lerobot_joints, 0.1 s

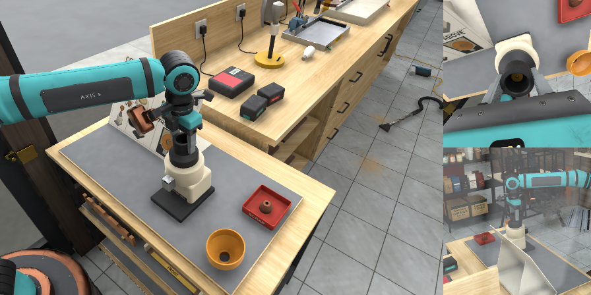R joints 41 6 84 0 90 154, 561 -431 246, 0 0 -100, -25 -97 0, 57. Camera 60 -781 807, 66 30 -69, 45 -89 4
{"j1.pos": 40.8, "j2.pos": 6.2, "j3.pos": 83.7, "j4.pos": 0.0, "j5.pos": 89.9, "j6.pos": 153.9, "grip.pos": 52}

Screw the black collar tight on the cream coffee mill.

{"j1.pos": 40.8, "j2.pos": 6.2, "j3.pos": 83.8, "j4.pos": 0.0, "j5.pos": 90.0, "j6.pos": 154.0, "grip.pos": 43}
